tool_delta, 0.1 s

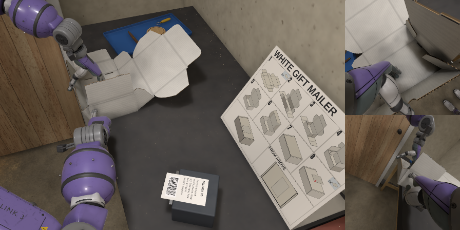R -230 772 597, -1 99 15, -10 -15 98, 0, tips 25 84 87, 30 146 92, 5 40 64, -10 38 59. L -320 751 815, -41 88 -24, -80 -47 -36, 96, tips 14 4 124, 21 -111 122, 5 -105 124, -11 -111 120. Base. Camera 1615, 0 74 68, 100 0 0

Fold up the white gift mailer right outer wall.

R481471515496500498500t500500500i498497506m500500500r500499501 L498498518492501500500t500498500i500499500m500481497r499494498 B500500500
